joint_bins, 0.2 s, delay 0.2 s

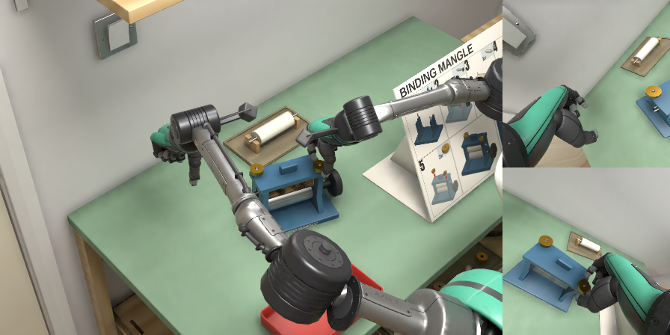R joints 111 12 -83 90 -120 101 -88, 564 38 953, -1 0 -100, 94 -34 -1, 20, tips 15 22 124, 15 72 125, 7 43 74, -10 40 66, -22 39 60. L joints -36 138 49 71 120 -52 2, 684 276 1012, 0 0 -100, -96 29 0, 32, tips 15 -15 124, 15 -79 125, 6 -44 74, -10 -40 66, -22 -39 60. Torso joints 154. Base. Camera -108 850 1967, 52 -49 -70, -68 -74 1

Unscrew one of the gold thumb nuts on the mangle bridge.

128 116 127 110 131 143 150 54 128 128 128 128 128 128 128 128 128 128 128 128 128 128 128 128 128 128 128 128 128 128 85 128 128 128 128 128 128 128 128 128 128 128 128 128 128 128 128 128 128 128
